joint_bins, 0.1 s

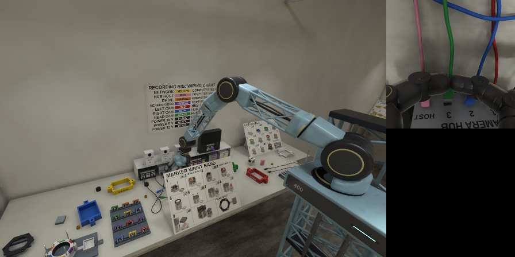R joints 69 68 2 81 4 18 -75, 371 -751 831, 12 -19 -97, 99 5 12, 0, tips 0 -12 159, 30 95 176, 0 8 160, -30 95 176. Torso joints 692. Base. Camera 783 259 1636, -41 -82 -39, -90 43 5

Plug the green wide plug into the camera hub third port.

130 129 129 124 128 134 127 0 128 128 128 128 128 128 128 128 128 128 128 128 128 128 128 128
